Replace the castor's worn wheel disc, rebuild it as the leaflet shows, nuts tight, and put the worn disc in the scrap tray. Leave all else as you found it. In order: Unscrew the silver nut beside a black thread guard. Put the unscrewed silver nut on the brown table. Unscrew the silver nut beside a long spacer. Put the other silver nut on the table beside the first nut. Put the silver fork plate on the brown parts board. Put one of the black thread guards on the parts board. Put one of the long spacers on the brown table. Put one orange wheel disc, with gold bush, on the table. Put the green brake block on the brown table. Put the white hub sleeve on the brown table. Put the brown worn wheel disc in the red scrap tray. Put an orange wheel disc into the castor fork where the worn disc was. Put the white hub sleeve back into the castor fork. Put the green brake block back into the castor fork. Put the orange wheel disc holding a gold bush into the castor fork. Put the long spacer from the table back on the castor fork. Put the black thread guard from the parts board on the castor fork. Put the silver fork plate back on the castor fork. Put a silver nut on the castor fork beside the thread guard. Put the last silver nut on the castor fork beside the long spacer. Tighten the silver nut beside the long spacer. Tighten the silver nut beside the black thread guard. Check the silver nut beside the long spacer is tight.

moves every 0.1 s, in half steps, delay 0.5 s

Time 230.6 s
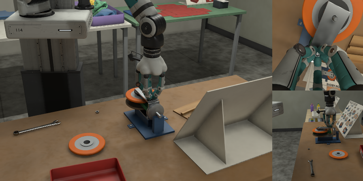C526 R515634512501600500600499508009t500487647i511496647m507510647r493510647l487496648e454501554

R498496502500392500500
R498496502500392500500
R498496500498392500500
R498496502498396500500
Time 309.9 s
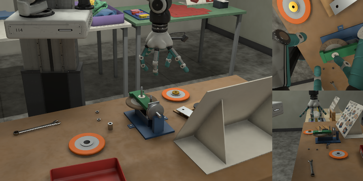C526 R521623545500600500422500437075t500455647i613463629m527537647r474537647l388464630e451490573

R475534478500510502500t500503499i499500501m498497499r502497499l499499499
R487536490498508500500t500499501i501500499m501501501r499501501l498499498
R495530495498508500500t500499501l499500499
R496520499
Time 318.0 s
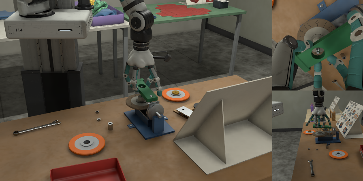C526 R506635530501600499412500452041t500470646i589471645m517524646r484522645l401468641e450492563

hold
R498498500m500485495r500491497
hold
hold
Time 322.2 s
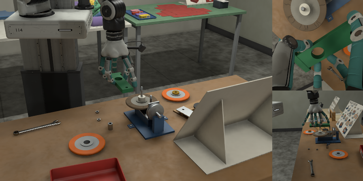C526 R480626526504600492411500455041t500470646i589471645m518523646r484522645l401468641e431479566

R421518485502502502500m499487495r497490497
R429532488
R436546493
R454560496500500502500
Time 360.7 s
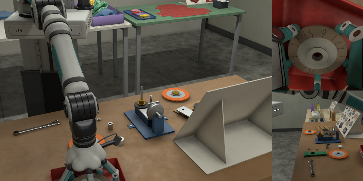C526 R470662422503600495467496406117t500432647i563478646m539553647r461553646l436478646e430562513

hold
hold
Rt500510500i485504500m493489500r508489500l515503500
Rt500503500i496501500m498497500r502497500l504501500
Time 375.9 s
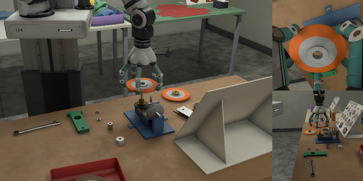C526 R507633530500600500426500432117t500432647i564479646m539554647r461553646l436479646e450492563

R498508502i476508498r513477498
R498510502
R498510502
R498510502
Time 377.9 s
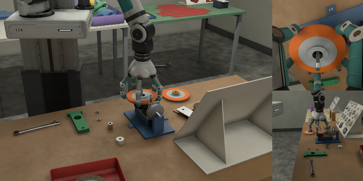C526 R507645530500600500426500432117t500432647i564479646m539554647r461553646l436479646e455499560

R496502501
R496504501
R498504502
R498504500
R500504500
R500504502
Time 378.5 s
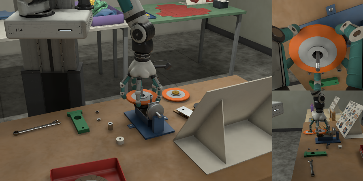C526 R507645530500600500426500432117t500432647i564479646m539554647r461553646l436479646e455500560

R498504502
R498504502
R498504502
R496504501
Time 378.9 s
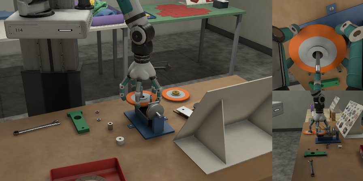C526 R507647530500600500426500432117t500432647i564479646m539554647r461553646l436479646e456501559

R496504501
R498504502
R498504500
R498504500
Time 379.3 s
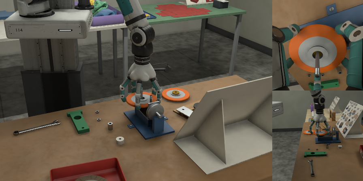C526 R507648530500600500426500432117t500432647i564479646m539554647r461553646l436479646e457502559

R496502501
R498498502t499516499i477508499r514477498
hold
hold
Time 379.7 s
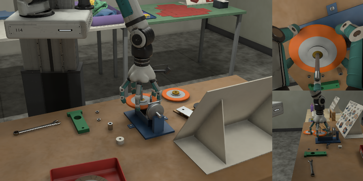C526 R507650530500600500426500432117t500432647i564479646m539554647r461553646l436479646e457503558

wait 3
Rt499509500i486505500m492488500r508486500l515507500
Rt500502500i498501500m499498500r501498500l503501500
Rt500499500i501500500m500501500r500501500l499500500
hold
Rt500499500m500501500r499500500
Ri501500500m501500500r499500500l499500500
Rt500496500i504499500m502503500r498503500l496499500
Rt500494500i508497500m504506500r495507500l492498500
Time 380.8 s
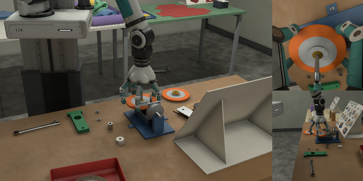C526 R507650529500600500426500432121t500431647i566479646m540555646r460555646l435479646e457503558

Rt500494500i506498500r496506500l494498500
Rt500497500i503499500l497499500
Rm501501500r500501500
hold
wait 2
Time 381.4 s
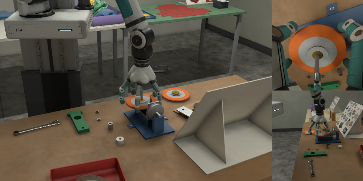C526 R507650529500600500426500432134t500425647i572476646m544560647r455560646l428477646e457503558

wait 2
R498494502
R498488502
R498480502
R497474504
R500464502
R502456500r500501500
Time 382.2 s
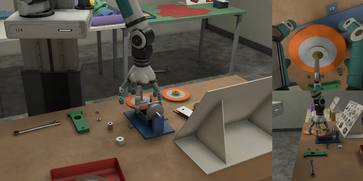C526 R507650529500600500426500432136t500424647i573476646m544561647r455561646l428477646e457502558

R500448502
R499444504t500499500i501500500m501501500r499501500l499500500
R500446502t500498500m501502500r499501500l498499500
R500454500t500499500m501501500
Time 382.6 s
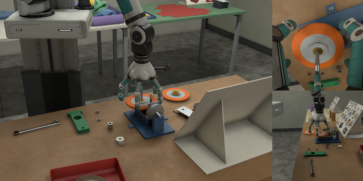C526 R507645530500600500426500432136t500424647i573476646m544561647r455561646l428477646e455499560

R498462500t500498500i502499500m502502500r499502500l498499500
R498470502t500499500m501501500r499501500l499500500
R498478502t500498500i503499500m502502500r498502500l498499500
R498484502t500498500
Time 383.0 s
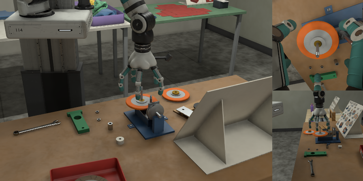C526 R508633530500600500426500432138t500423647i573476646m545562647r455562646l427476647e450493563

Rm501501500r499501500
Rl499500500
hold
hold
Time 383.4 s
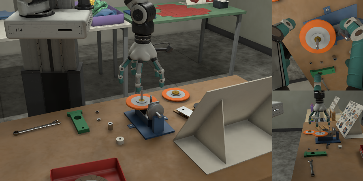C526 R508627530500600500426500432142t500421647i575475647m547564647r453564646l425476647e447490565

hold
Rt500499500i506498499m501501500r499501500l494498499
Rt500496500i518494495m503504500r497504500l486496496
Rt500493500i525492490m504506500r496506500l473491489
Rt500493500i527491486m504506500r496506500l475492488
Ri519494487l482494489
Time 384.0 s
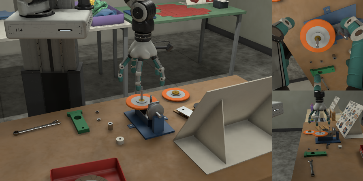C526 R508626530500600500426500432145t500419647i577475647m547565647r453565646l423475647e447489565

Rt500498500l491497493
Ri503499497l493498494
Ri502499498
R498498500t500502500i504499496m499498500r502498500
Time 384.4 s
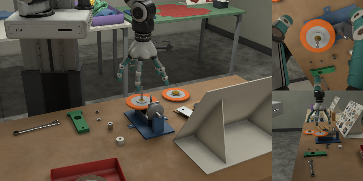C526 R508626530500600500426500432158t500412647i602467637m552571646r448571646l399467638e447489565

R494498497t500506500m497496500r504495500
R491496493t500509500m495493500r505493500
R488496484t500510500m494492500r506492500
R486498474500502500500t500510500m494492500r506492500
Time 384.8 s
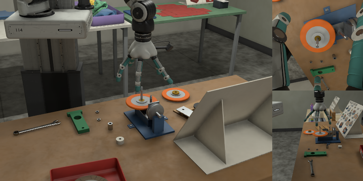C526 R508626530500600500426500432158t500410646i609464633m553573647r447573646l388464630e447489565

R481498463500504500500t500507500m494492500r506492500
R478498454500506500500t500506500m494492500r506492500
R477500446500508500500t500505500m493491500r506491500
R476500440500510500500t500506500m493491500r507491500
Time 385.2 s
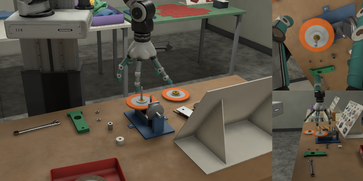C526 R506626527500600500426500432144t500420647i609465633m547565647r453565647l387464629e446489564

R472500438498512500500t500507500m493491500r507491500
R468500439498514500500t500508500m494491500r507491500
R468498441500514500500t500508500m494491500r507491500
R468496439500514500500t500508500m493491500r507490500
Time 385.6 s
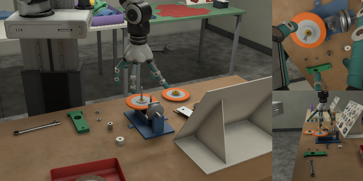C526 R503626518500600501424500436121t500429647i609465633m540555647r460555647l387464629e445490559

R471500437498516500500t500508500m493491500r507490500
R471506437498516500500t500508500m493490500r507490500
R470516439500516500500t500509500m493490500r506491500
R471528447500516500500t500510500m493490500r506491500
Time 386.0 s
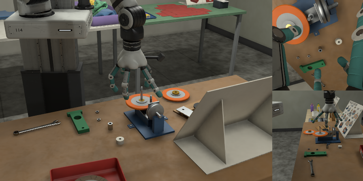C526 R497627504500600501418500443097t500438647i609465633m532544647r469544647l387464629e442492553

R477544460498514500500t500511500m497495500r503496500
R485554476498514500500t500511500m497496500r503496500
R493562489498512500500t500511500
R496566499498512500500t500501499m498498499
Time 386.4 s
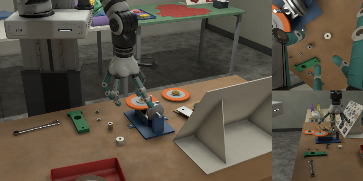C526 R491628490500600501411500454071t500449647i609465633m524532647r477532647l387464629e440496545

R497562504500510500500t500505498i503499497m496495498r503495498l502500502
R496554501500506500500t500502500i504499496m499499500r500499500l500499500
R496544499498504500500t500503500l500499500
R498534500t500503501l499500500
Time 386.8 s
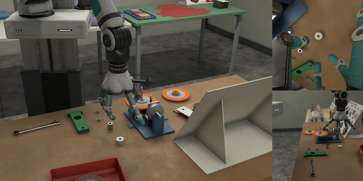C526 R488640484500600500407500463052t500463647i609465633m519526647r481526647l387464629e442504539

R498522502t500504499i503499497m498497499r503497499l501501501
R498512502t500500501m501501500r500501500l500501500
R498504502t500501500i502499498m501501500l499500499
hold
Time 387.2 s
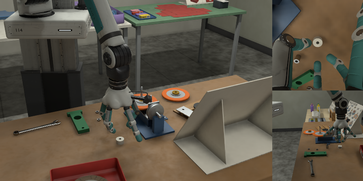C526 R487652483500600500405500468046t500466646i609465633m517524646r482524646l387463629e445512535

Rt500501500
R498496502i504499496
hold
R498500502
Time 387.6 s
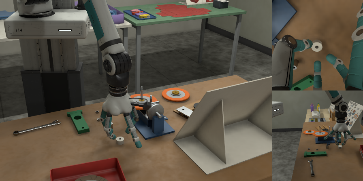C526 R487656483500600500405500468045t500468647i609465633m518524646r482524646l390464632e446515534

R499504504l498499498
R503508505r500499500
R503512505t500501500m499499500r501499500
R502516502t500503499i503499497m498498499r502498499l500500499
R502518500t500501500i504498496m499499500r501499500
R500518500i502499498l499500499
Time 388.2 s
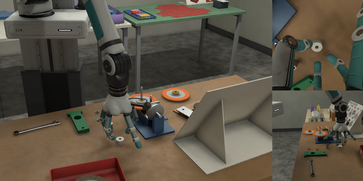C526 R487657483500600500405500468045t500469647i609465633m518525647r482525647l389464631e446515533

R498516502i503499497
R498510502i504499496l498499498
Ri504499496l496499496
R498500502
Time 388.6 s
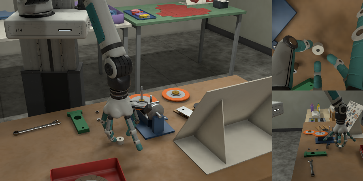C526 R488660484500600500405500468042t500471646i609465633m517524646r483524646l389464631e447518533

hold
hold
hold
Rt500503500i503499497m498497500r502497500l498499498
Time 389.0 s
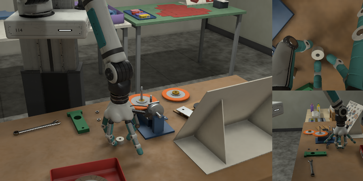C526 R488663483500600500405500468042t500470647i610465632m517524647r483524646l390464632e448520532

Rt500505500m497496500r503496500
Rt500505500m497496500r503496500
Rt500505500m497496500r503496500
Rt500505500m497496500r503496500
Rt500505500m497496500r503496500
Rt500505500m497496500r503496500
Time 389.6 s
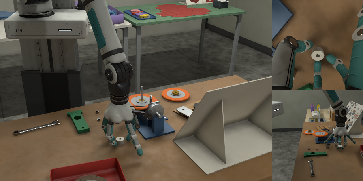C526 R488663483500600500405500468037t500473647i610465632m516522647r484522647l389464631e448520532

Rt500505500m497495500r503496500
Rt500503498m498497498r502498498
Rt500507496i500499500m496494496r504494496l501500501
Rt500512492i497501503m493491493r507491493l504501503
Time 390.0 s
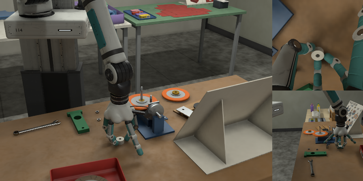C526 R488663483500600500405500468026t500480647i610464632m512517647r488517647l389464631e448520532

Rt500513493i494502505m493491494r507491494l507502506
Ri493502506l506502505
Ri494502505l506502505
Ri495502503l505502504
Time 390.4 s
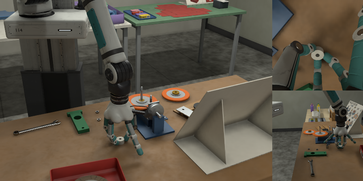C526 R488663483500600500405500468022t500481647i610464632m511516647r489516647l389464631e448520532

Ri497501502
Ri498501501
Ri495502503l502500501
hold
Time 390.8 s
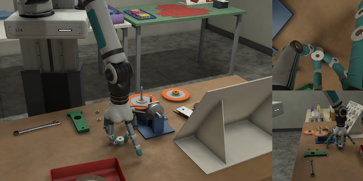C526 R488663483500600500405500468021t500482646i604466637m511515646r489515646l396466637e448520532

R500494502i495501503
R500490502i496501502l502501501
R500480502l503501502
R499470504i497501501l504502502
R499456504i497501501
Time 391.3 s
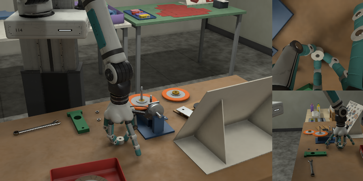C526 R488663483500600500405500468021t500482646i597469641m511515646r489515646l401468640e448520532

R497444504
R498430500i498501501l504501502
R498420500
R498414500
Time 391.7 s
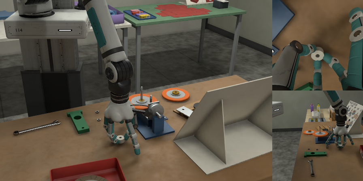C526 R489661483500600500405500468021t500482646i593470644m511515646r489515646l403468642e447517533

R497412504502496500500l503501501
R500416514502492500500
R508424529500490500500
R515442549500486500500
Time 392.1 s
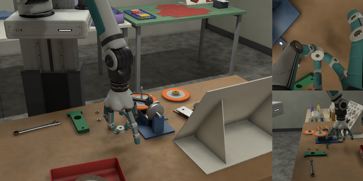C526 R489648484500600500405500468021t500482646i590471645m511515646r489515646l407470644e444508537

R524468570500482500500
R529488581500480500500
R531494583500480500500
R529494583502480500500
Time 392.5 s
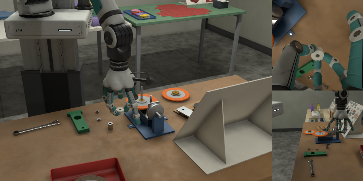C526 R489630485500600500406500465021t500482646i589471645m511515646r489515646l411471645e440497544

R531498583502478500500
R531502581500480500500
R530500577500482500500
R526502570500484500500
